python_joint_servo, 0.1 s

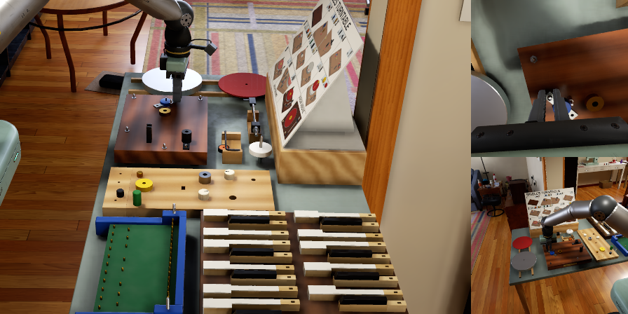R joints -55 55 -18 73 18 55 39, 489 454 826, -1 0 -100, -9 -100 0, 12. Torso joints 484. Base. Camera 542 -1275 1673, 5 86 -51, 100 -4 5
arm.servo_j([-0.966, 0.951, -0.310, 1.278, 0.319, 0.963, 0.681])
arm.gripper.move(0.012)
torso.move(0.484)
base.move(0.000, 0.000, 0.000)

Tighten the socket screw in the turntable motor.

arm.servo_j([-0.918, 0.947, -0.221, 1.264, 0.227, 0.960, 0.226])
arm.gripper.move(0.022)
